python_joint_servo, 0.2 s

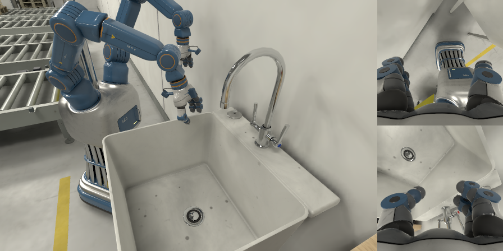R joints 1 36 8 81 -26 48 -68, 613 -166 951, 31 11 -94, 9 99 14, 50, tips 0 -37 116, 15 36 118, -15 36 118. L joints -23 21 -12 99 -17 66 110, 454 140 998, 0 0 -100, 0 -100 0, 115, tips 0 72 116, 15 -71 117, -15 -71 117. Torso joints 80. Camera 838 -772 1361, -29 76 -59, 93 37 1
right.servo_j([0.023, 0.637, 0.139, 1.408, -0.446, 0.841, -1.181])
right.gripper.move(0.050)
right.move_thumb(0.000, -0.037, 0.116)
right.move_index(0.015, 0.036, 0.118)
right.move_middle(-0.015, 0.036, 0.118)
left.servo_j([-0.397, 0.364, -0.201, 1.730, -0.297, 1.143, 1.912])
left.gripper.move(0.115)
left.move_thumb(0.000, 0.072, 0.116)
left.move_index(0.015, -0.071, 0.117)
left.move_middle(-0.015, -0.071, 0.117)
torso.move(0.080)

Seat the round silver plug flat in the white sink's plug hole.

right.servo_j([-0.047, 0.690, 0.126, 1.385, -0.469, 0.743, -1.080])
right.gripper.move(0.032)
right.move_thumb(0.000, -0.029, 0.116)
right.move_index(0.015, 0.028, 0.117)
right.move_middle(-0.015, 0.028, 0.117)
left.servo_j([-0.395, 0.355, -0.203, 1.739, -0.300, 1.145, 1.909])
